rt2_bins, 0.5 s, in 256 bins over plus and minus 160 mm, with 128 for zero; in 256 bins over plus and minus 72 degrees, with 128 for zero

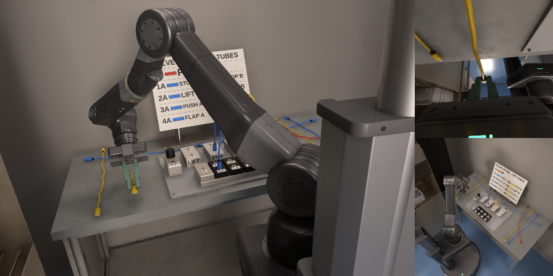R 330 389 80, -69 -11 -71, 16 -99 -1, 13. Base. Camera -451 244 523, 92 -9 -38, -13 -99 -7

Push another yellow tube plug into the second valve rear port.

0 119 33 164 135 94 154 254 128 128 128
